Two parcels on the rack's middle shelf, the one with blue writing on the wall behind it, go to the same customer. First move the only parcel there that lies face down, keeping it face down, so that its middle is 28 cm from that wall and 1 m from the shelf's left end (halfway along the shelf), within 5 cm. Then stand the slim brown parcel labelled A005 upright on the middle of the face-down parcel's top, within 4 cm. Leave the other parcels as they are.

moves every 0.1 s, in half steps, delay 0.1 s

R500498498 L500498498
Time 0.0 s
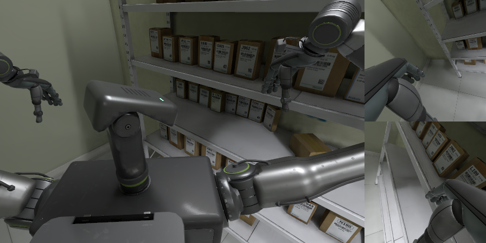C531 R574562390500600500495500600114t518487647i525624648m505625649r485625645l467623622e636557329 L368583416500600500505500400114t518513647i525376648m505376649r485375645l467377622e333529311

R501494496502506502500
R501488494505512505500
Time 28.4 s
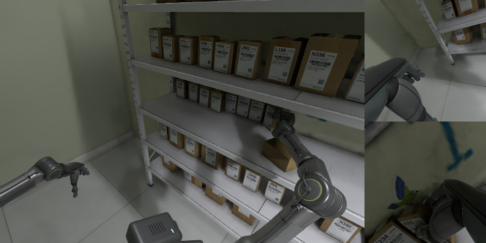C531 R630631486481526595598500519030t518529649i525577650m505577650r485577645l467585630e605626346 L368689415500600500505500400114t518513647i525376648m505376649r485375645l467377622e333634311

Rt501522494i500492497m500495498l500491500
Rr500497499
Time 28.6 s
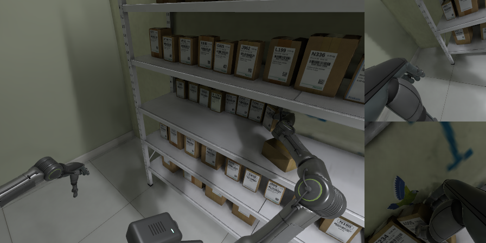C531 R630631486481526595598500519029t519530648i525577649m505577649r485576645l467580630e605626346 L368689416500600500505500400114t518513647i525376648m505376649r485375645l467377622e333634311

Ri499490497m500495499
Ri499489497l501498499
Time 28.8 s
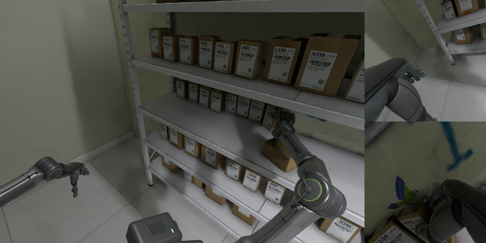C531 R630631486481526595598500519028t519532648i525577649m504577649r485577645l467576630e605626346 L368689415500600500505500400114t518513647i525376648m505376649r485375645l467377622e333634311

hold
R500496498
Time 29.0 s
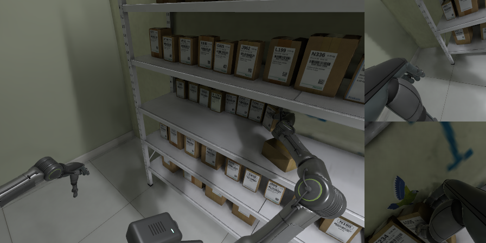C531 R630631486481526595598500519027t519531648i525577649m504577649r485576645l467575630e605626346 L368689415500600500505500400114t518513647i525376648m505376649r485375645l467377622e333634311

R500492498
R500486498l500501500
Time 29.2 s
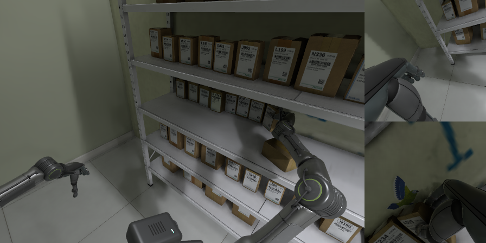C531 R630631486481526595598500519027t519531648i525577649m504577649r485576645l467575630e605626346 L368689415500600500505500400114t518513647i525376648m505376649r485375645l467377622e333634311

R500480498
R499480496
